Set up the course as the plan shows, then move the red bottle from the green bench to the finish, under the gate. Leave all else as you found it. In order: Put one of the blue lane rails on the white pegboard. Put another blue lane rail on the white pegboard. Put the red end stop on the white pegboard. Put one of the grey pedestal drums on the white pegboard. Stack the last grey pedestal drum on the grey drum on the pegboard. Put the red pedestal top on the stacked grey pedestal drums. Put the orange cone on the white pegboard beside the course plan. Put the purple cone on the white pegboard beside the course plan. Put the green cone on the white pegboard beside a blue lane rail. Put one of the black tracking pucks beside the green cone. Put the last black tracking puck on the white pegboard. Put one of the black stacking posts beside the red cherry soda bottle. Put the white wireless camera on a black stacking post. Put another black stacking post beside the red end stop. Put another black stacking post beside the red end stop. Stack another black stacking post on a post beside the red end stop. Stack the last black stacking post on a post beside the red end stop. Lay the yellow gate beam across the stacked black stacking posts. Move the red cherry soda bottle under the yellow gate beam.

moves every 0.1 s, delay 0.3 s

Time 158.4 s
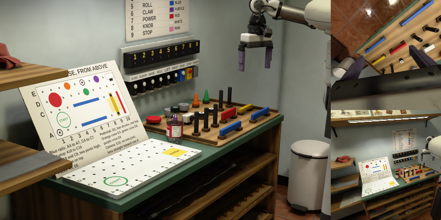C516 R579593703500600500414500449110e665559686

hold
R500498500
R500493500e500493500
R500486500e500485500
R500479500e500479500
R500474500e499477500
R500472500e499476499
R500476500e500478500
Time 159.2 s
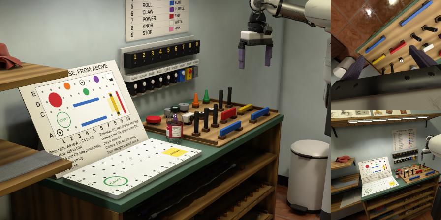C516 R578590703500600500414500449110e665556686

R500478500e500478500
R500479500e500478500
R500479500e500478500
R500479500e500478500
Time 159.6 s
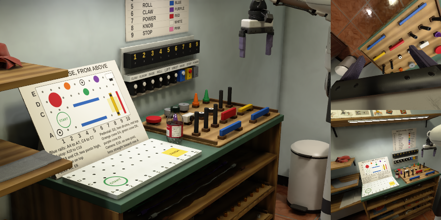C516 R579579703500600500414500449110e664546685

R500479500e500478500
R500479500e500479500
R500479500e500479500
R500480500e500479500
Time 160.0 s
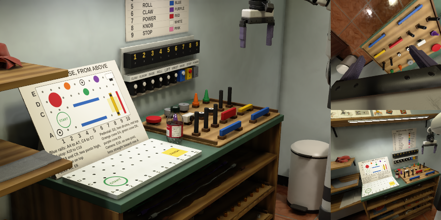C516 R579570703500600500414500449110e664537685

R500483500e501480501
R500489500e501486501
hold
hold
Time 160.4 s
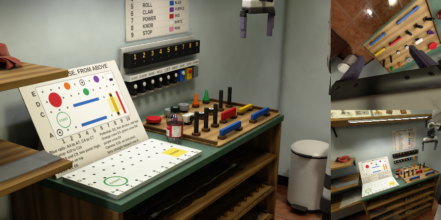C516 R579562703500600500414500449110e664528685

hold
hold
hold
B502502500
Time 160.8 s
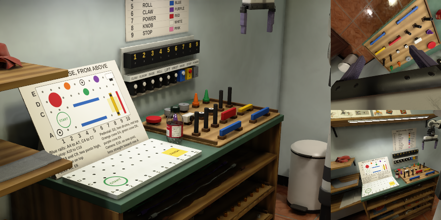C516 R579559703500600500414500449110e665525686

B509508498
B519518495
B528526492
B531529492
B528525493
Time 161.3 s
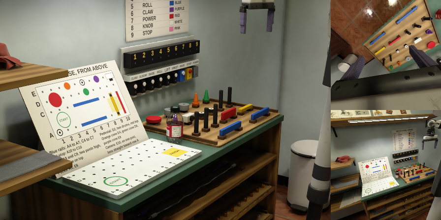C516 R578559704500600500414500449110e663525686

B518517495
hold
hold
hold
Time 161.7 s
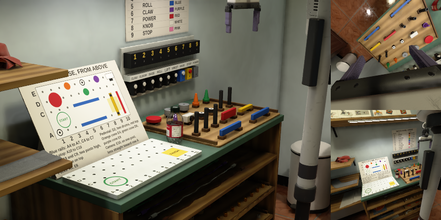C516 R565559710500600500413500451110e651525691

hold
hold
hold
hold
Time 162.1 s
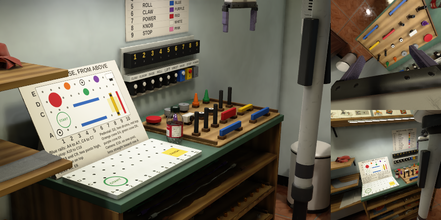C516 R564559711500600500413500451110e649525691

hold
hold
R498498493500501500460
R497499485500503500460
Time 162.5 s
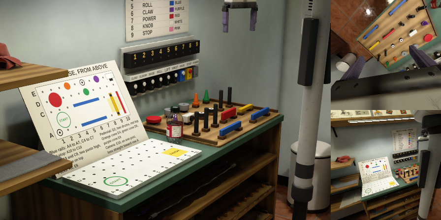C516 R564559711500600500413500451110e649525691

R496512479500508500460
R495528477500514500500
R495536478499517500460
R495535479499518500460
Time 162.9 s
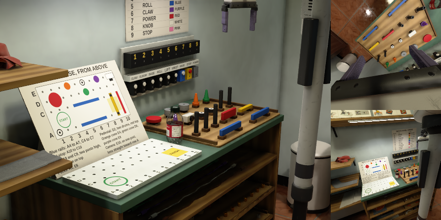C516 R563559709500600500412500453110e649524691

R495533480500518500460e500513506
R495533480500518500460e500517508
R495534481500518501500
R496533481500518501500
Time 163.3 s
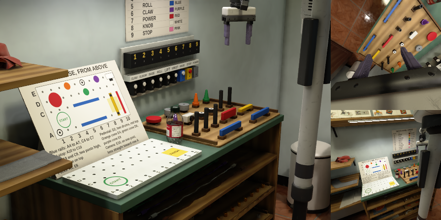C516 R561571700501600500404501473070e651525691

R496533480499518500500
R496533480499518500500
R496533481500518500500
R496533481500518500500
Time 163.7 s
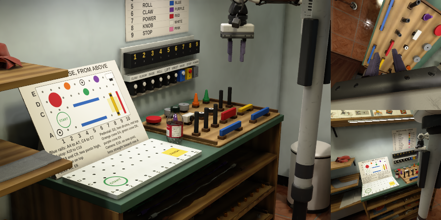C516 R559585692500600501400500499030e650530693

R496533480500518500500e491518511
R496533480500518500500e491525513
R495534481500518501500
R495535482500518501500
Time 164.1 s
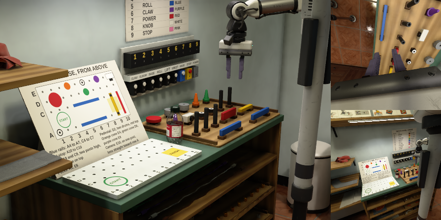C516 R558599684500600500403500524030e647531695

R496539483499515500500
R497542485499511500500
R498538490500507500500
R499529495
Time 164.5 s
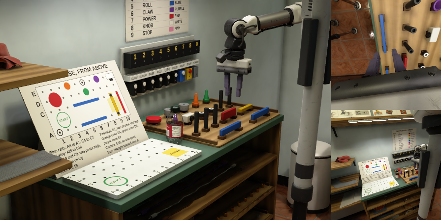C516 R556613676500600500412500548030e643539699

R500516498
hold
hold
hold
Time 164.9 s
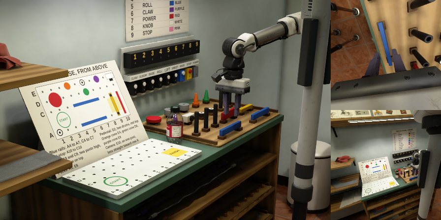C516 R555628672500600500419500558030e637545702

hold
R500512502
R499524503
R499529501
R500524500
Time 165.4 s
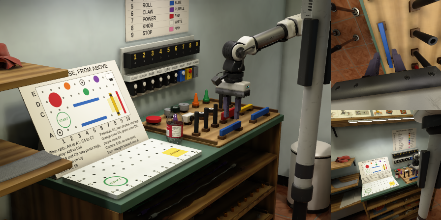C516 R555630672500600500418500558030e637546703

R501514499
R500505500
hold
hold
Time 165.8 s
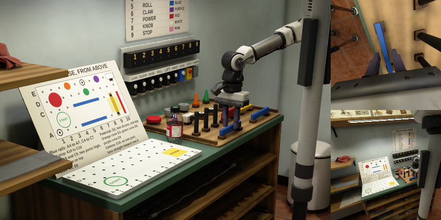C516 R555640673500600500418500558030e635551704

R500500500500500500470
hold
hold
hold
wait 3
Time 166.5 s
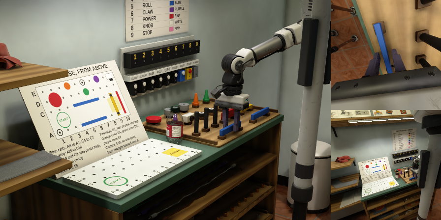C516 R555641673500600500418500558030e635552704

hold
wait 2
R500489500
R498477498
R488471489
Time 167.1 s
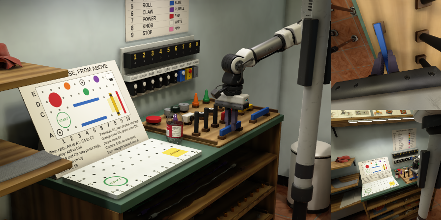C516 R555641673500600500418500558011e635552704

R477473478
R467482469
R463491465
R461497463
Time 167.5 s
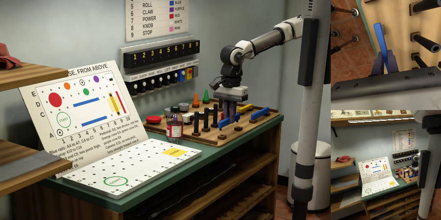C516 R552632670500600500418500558011e634548704

R460498462
R460498462
R460498463
R461499463500500500500
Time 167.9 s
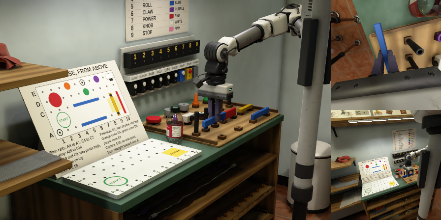C516 R537629655500600500418500558011e612547706

R461499463
R460499462
R460499463
R461499463
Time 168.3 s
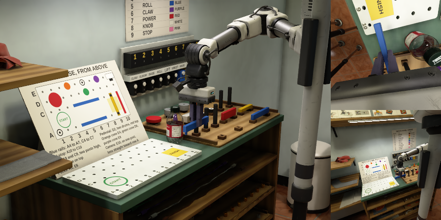C516 R521628640500600500418500558011e587549702

R461499463
R460498462
R460498463
R460499463
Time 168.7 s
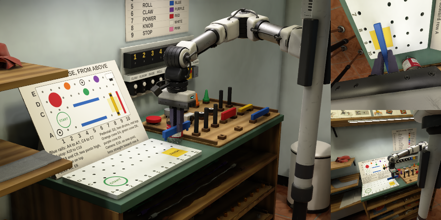C516 R505627624501600500418500558011e565551693

R461502464
R463510466500499500500
R468518470
R480524481
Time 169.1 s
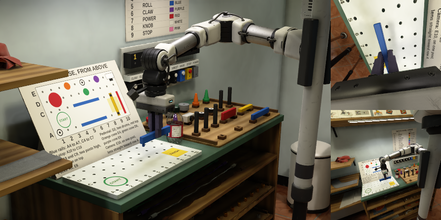C516 R488627608501600500418501558011e548553679

R492524492
R499516500
hold
hold
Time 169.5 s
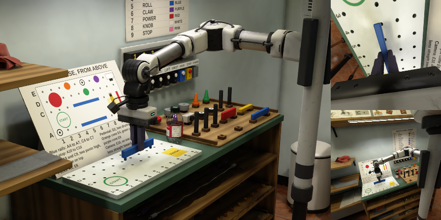C516 R478634597501600500418501557011e537558665

hold
R499500500
R498502500
R498504499
R498505499500501500500
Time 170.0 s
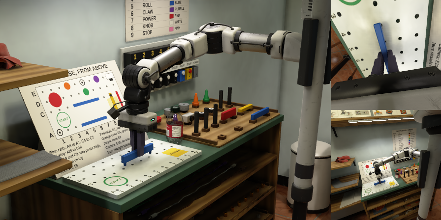C516 R478637598500600500418501557011e537560665

R498505499
R499506500
R500506500
R501506500
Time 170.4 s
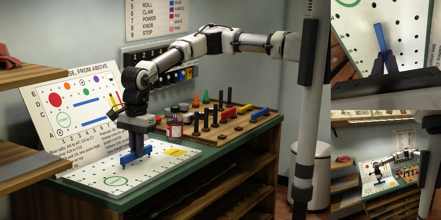C516 R477638597500600500418501558011e536561664

R500508500
R500508500
hold
hold
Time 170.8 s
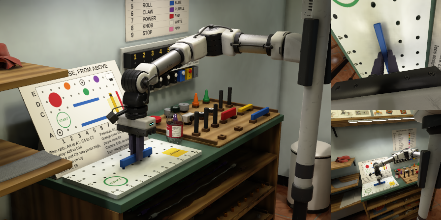C516 R477641597500600499418501558011e536562664

R500501500500500500519
hold
hold
hold
hold
